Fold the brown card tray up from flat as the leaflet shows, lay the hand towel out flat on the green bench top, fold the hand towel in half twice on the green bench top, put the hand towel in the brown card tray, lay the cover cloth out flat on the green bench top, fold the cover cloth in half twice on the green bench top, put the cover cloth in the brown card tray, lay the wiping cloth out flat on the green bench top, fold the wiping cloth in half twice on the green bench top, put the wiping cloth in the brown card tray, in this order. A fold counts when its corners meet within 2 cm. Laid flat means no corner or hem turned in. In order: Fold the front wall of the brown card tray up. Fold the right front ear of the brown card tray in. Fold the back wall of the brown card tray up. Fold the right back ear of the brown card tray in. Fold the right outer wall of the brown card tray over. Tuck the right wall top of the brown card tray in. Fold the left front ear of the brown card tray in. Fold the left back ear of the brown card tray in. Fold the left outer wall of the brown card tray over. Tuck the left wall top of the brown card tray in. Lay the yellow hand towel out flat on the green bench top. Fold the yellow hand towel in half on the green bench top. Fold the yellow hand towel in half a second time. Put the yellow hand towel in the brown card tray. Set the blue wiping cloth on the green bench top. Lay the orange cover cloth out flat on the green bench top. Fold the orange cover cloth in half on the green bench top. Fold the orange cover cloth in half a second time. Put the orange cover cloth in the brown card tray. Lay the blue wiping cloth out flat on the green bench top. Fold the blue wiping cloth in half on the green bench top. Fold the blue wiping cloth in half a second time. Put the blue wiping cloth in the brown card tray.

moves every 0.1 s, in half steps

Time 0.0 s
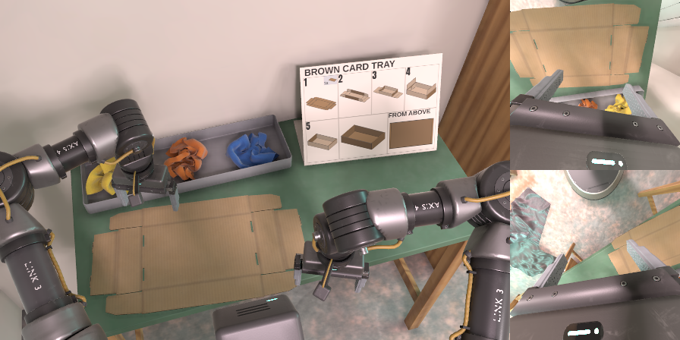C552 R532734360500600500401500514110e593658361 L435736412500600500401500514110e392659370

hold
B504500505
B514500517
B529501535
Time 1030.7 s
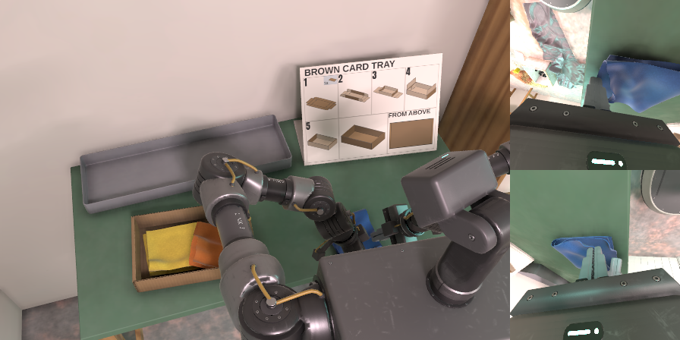C552 R575792420456587523517534407001e660711433 L567796410547588506476507597000e476712411

R504504495500500494500
R504506493502502491500
R504506493502502491500
R504506493502502491500
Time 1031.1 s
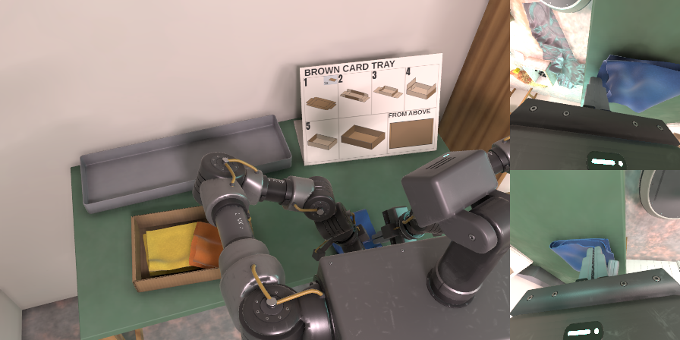C552 R576793419461589524518533408001e655710435 L567796410547588506476507597000e476712411

R504504493502502491500
R504504493504502490500
R502502494
R500502497501500496500
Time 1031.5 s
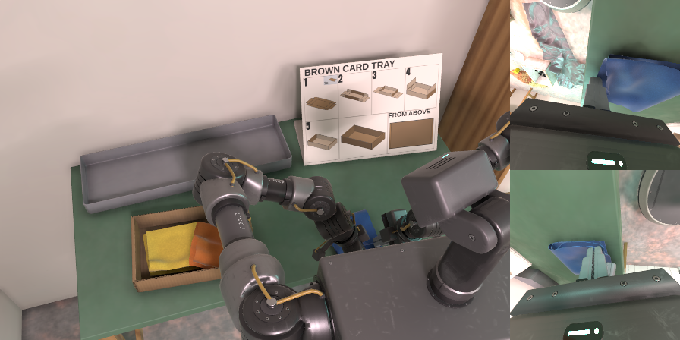C552 R577794417466590526519534408001e647708437 L567796410547588506476507597000e476712411

hold
R500500500
hold
hold
R500502500500500497500
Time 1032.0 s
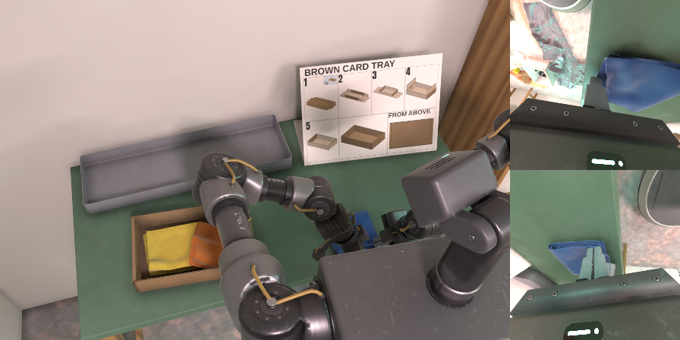C552 R577794417467591526520534408001e646708437 L567796410547588506476507597000e476712411

R502504501497500495500e478484504
R500504500497500492500 Le503496503
R500504500496500489514
R501506496494500492506
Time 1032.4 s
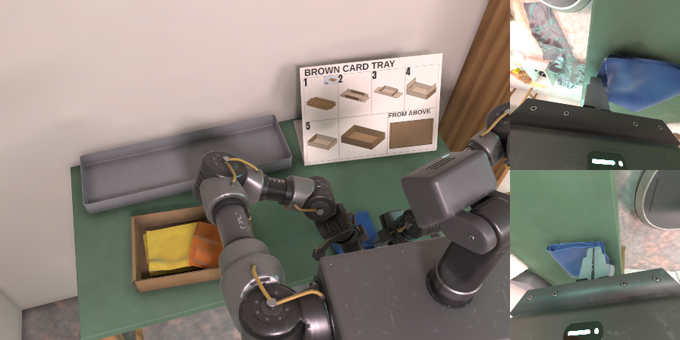C552 R577794417471593524521531407001e640705439 L567796410547588506476507597000e477711411

R500504494490500494510
R502504494485500495500
R502502494485498495513
R502502494487498497500
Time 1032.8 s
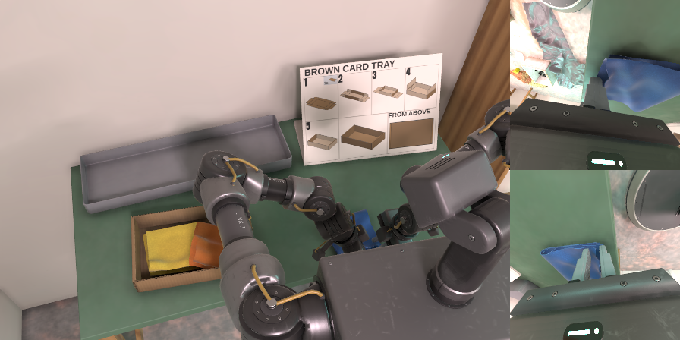C552 R577795416475595516523522405018e640704439 L567796410547588506476507597000e477711411

R501500493489498498506
R501500493491500498500
R501500493491500498504
R501502496491500498500
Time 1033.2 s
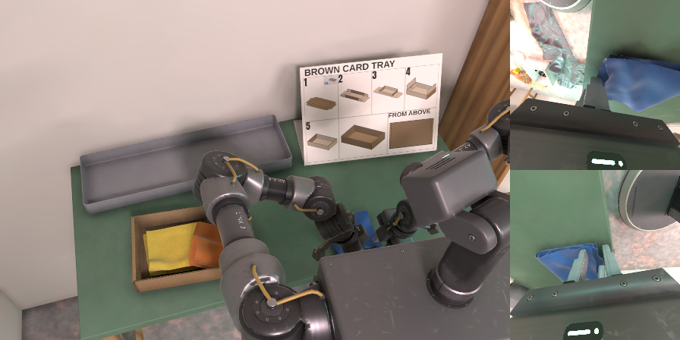C552 R577795414477597510523515404028e641703439 L567796410547588506476507597000e477711411

R501500498
R501500498497500500500
hold
hold
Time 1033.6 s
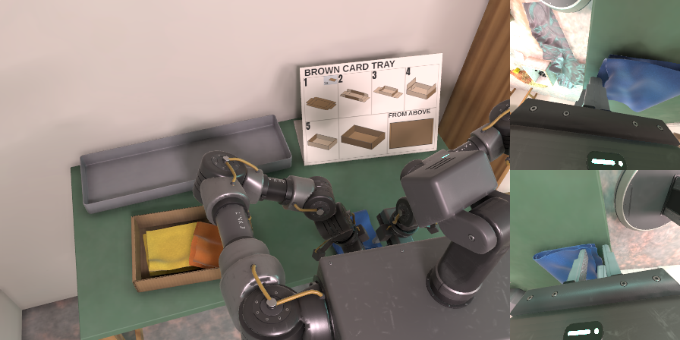C552 R577795414477597507524512404028e642703439 L567796410547588506476507597000e477711411

hold
R500496500 L498500499
R500490500 L497494497
R500486500 L498488496
R500484500 L500484494
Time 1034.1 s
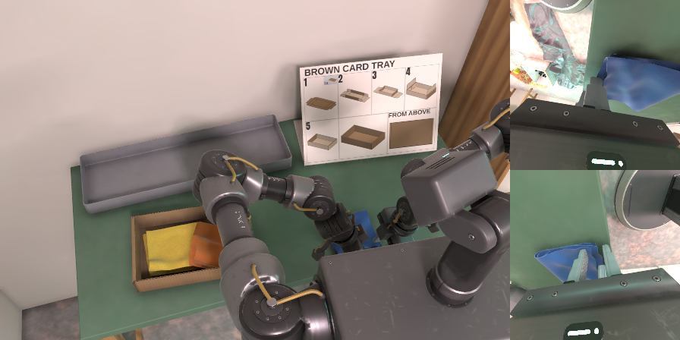C552 R577794414477597507523512404028e642702439 L567795409547588505476507597000e476710411

R500486500500498500500 L498482493
R500488500498498499505 L495484490504502501514
R499490502500496497500 L493484486510506504507
R496490502500494497500 L490486484515508507512
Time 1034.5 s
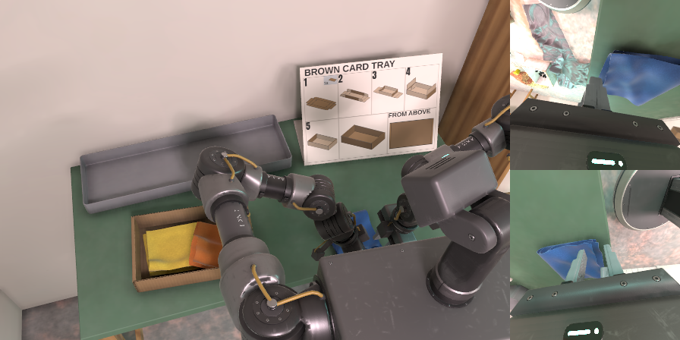C552 R578791414478597506525512404033e641699439 L566791407546588508478503597004e476708412

R493490502500492497500 L487484478521512510500
R492490503500490497500 L485484474525516511515
R492492503500488497500 L485484471528518511500
R492492503500488497504 L482486471528518514504
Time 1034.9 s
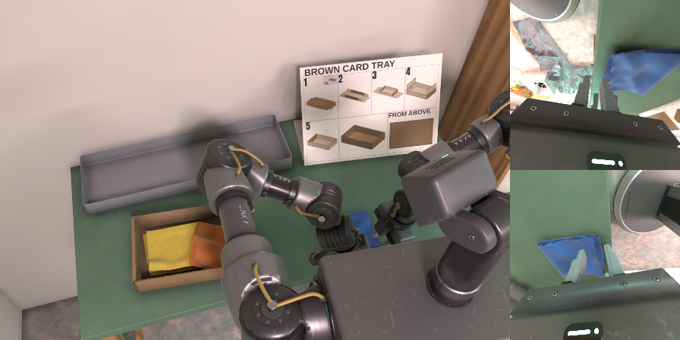C552 R576789415479598505532511406033e639697440 L563788402541589518488486598019e480704413

R490492505500488497500 L483486474525518511500
R490490505501488498500 L486488477521518510504
R490490502501490498500 L487490481519516509500
R490490502501490498503 L490488481516516509503
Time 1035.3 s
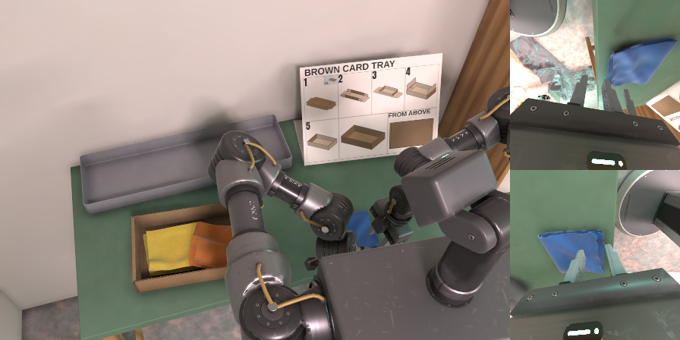C552 R574787415480598503540511409037e637695440 L560786398538588527501470595027e487700416

R489494504501490498500 L490490484515514507500
R489494504501490498500 L491490486512514508500
R490496502501492498500 L491494489510512506500
R492494503501494498500 L494494492509510505504
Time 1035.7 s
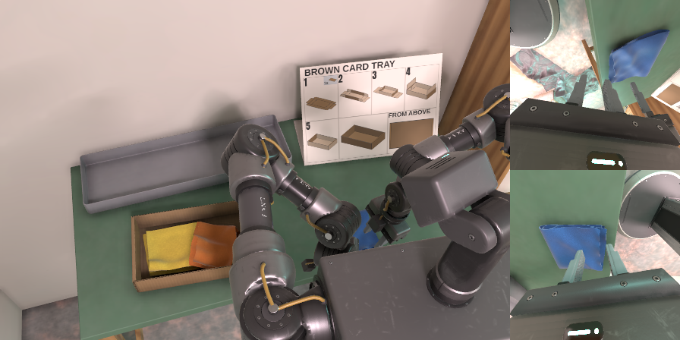C552 R572786416481598503546511412040e634693440 L558784395536588532512462592030e494697417

R493496502501494498500 L495496493507508504500
R495496503500496500505 L495496493506508505500
R497498500500498500500
hold
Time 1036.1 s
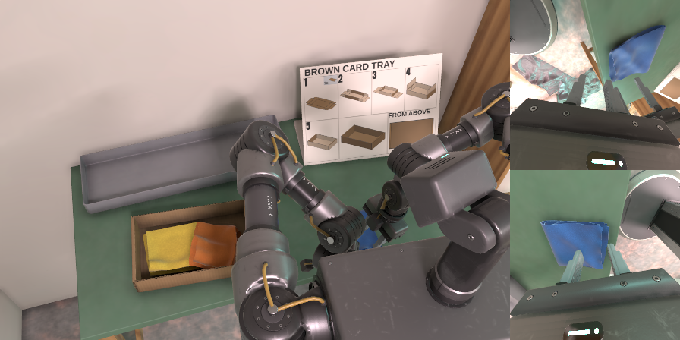C552 R571786417481598503548511413045e633693440 L557783394536587533518459589034e499695417

R500500500500498500497
hold
hold
hold
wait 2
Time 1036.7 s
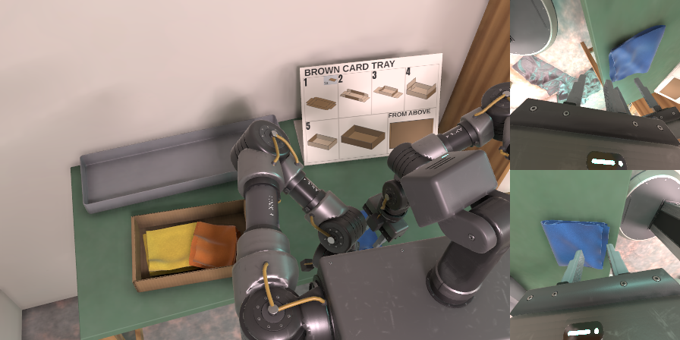C552 R571786417481598502549511413042e633693440 L557783394535587533518459589034e499695417

hold
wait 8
R497500500503492497503 L498500499503502500500
R493500502502484494495 L498502496504506501505
R490502502504476493500e470486501 L498502493507508504500
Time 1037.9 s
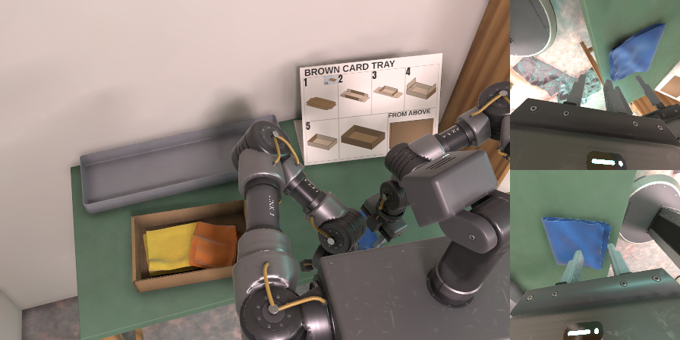C552 R570786417483599502553511416045e631692440 L557783393536587534520457588034e499695417

R489502504502472491488 L497502495507510504504e530490499
R490502505502470491500 L498500493509512505500e537488500
R489504506504468490496 L497502492510514506500
R486502509504464490500 L495498493513516506500
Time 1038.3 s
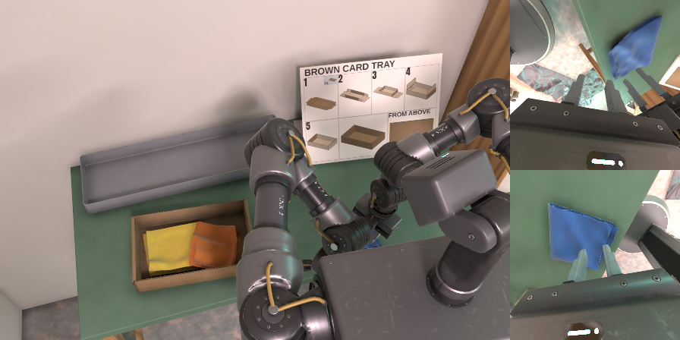C552 R568786418490599502573509432029e625689440 L557783392536586537530452583038e507693417

R485508505504462490496 L494504492512516508504
R485508505502462491500 L494502492512516508500
R486510504501464490500 L494504492513514509505
R490512505501468490500 L494504492512512508500e605500480
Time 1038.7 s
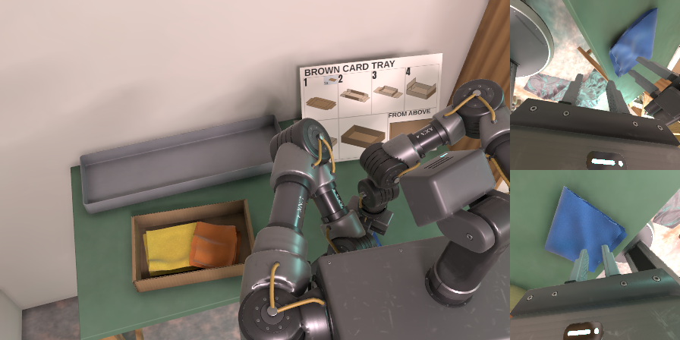C552 R565788419496600501588503453025e617689439 L555784390536584541541447574043e520691416

R495512503501474493497 L498502493510510506500e577524482
R495514503501482496500 L498502496506508502500e537530487
R493514502500488497500 L497502500505506504500
R497516500500492497500 L497504503503504503500e507508498
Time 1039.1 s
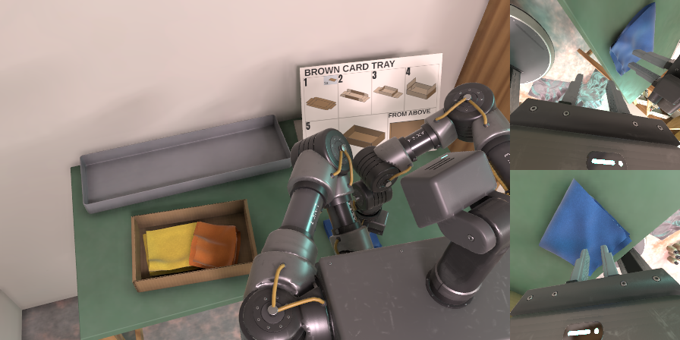C552 R564791419499600500593501463022e613691438 L555785389536584542546445570043e531696413

R499508502 L502498504502502501500e496500499
R501514498 Le492504501
R500516497 Le501500498
R498514499 Le501498498
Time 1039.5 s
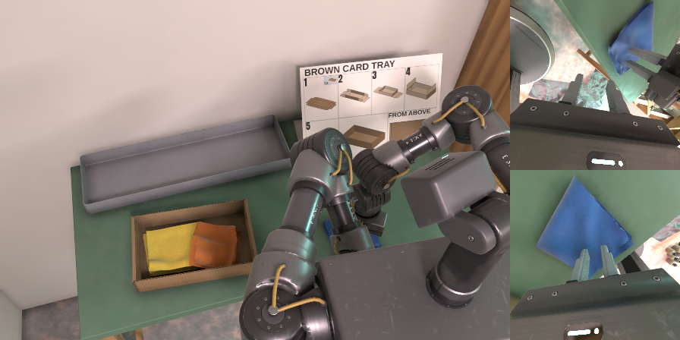C552 R564794420500600501594500465022e612692438 L555784389536584542547445569043e531696413

R498516499 Le500500497
R500514500 Le500500497
R499510502 Le498500499
R500510500 Le498500499
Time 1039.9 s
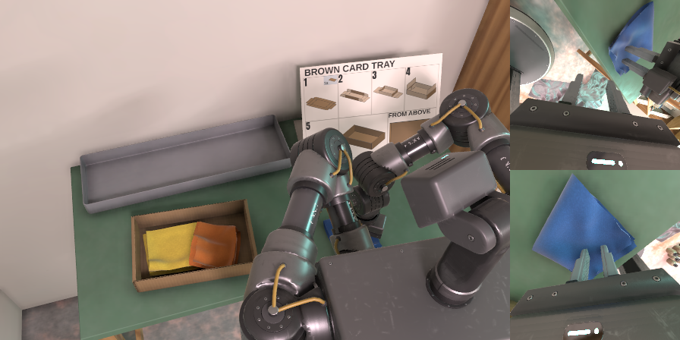C552 R564796420500600501594500465022e612695438 L555784389536584542547445569043e531696413

R500508500 Le498500499
R502506501500506500500 Le500500497
R503506500500510500500 Le500500497
R504506501500514500500 L500500500e501500498
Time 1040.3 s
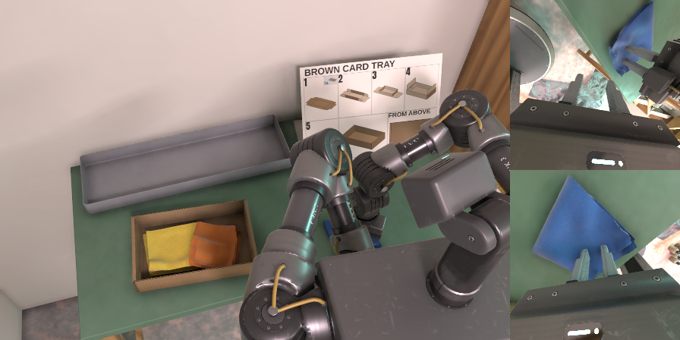C552 R564797420500600501592500461022e612695438 L555784389536583542547445569043e530696413

R504506501500514500500
R503506500500510500500
hold
R501506498500502500500
hold
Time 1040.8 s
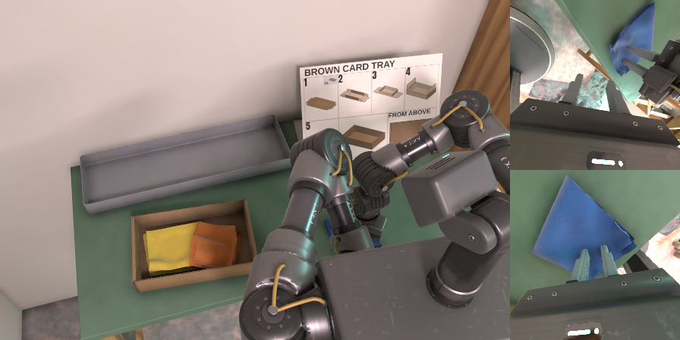C552 R564797420500600501590500456022e612695438 L555784389536583542547445569043e531696413

hold
hold
R504506498500508500500
R506506500500516500500
R508506499500522500500
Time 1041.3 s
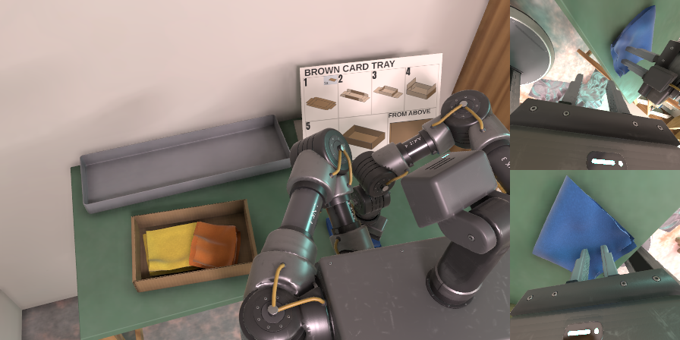C552 R564797420500600500587500450022e613696438 L555784389536583542547445569043e530696413

R508508499500524500500
R510508498500526500500
R511506496500530500500e507506501
R513508498500532500500 Le501500498
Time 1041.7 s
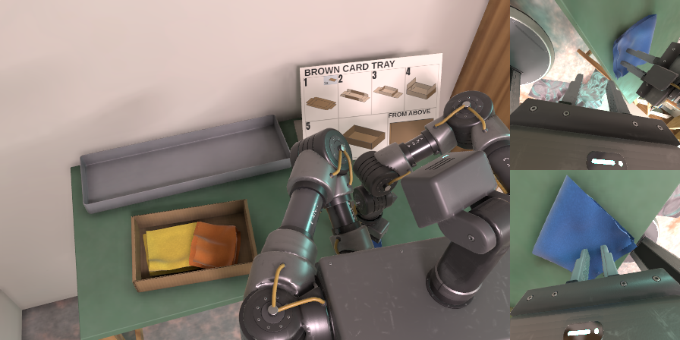C552 R566797420500600500578500437022e614697438 L555784389536583542547445569043e531696413

R513508498500534500500
R514506496500536500500
R514506496500538500500
R514506496500540500500
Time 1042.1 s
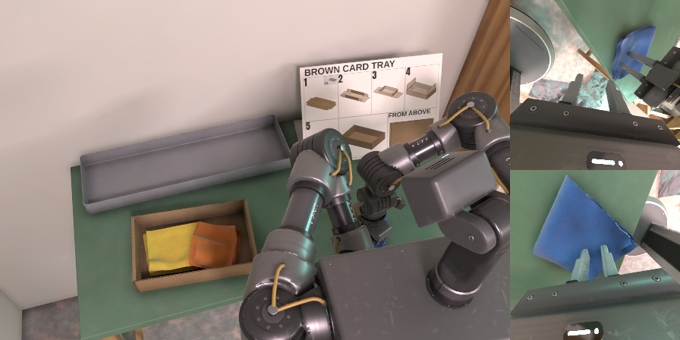C552 R568797419500600500557500418022e617698439 L555784389536583542547445569043e530696413

R515506495501540498500
R515506495500542497500
R515506495498542499500
R515506495500540500500
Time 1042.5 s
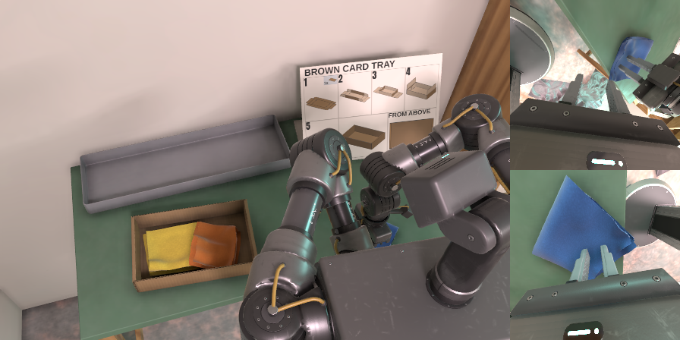C552 R570797418500600500532500405022e620700439 L555784389536583542547445569043e530696413

R517506493500538500500
R516506490501538498500e507504501
R516506490501536498500
R515506492501534498500
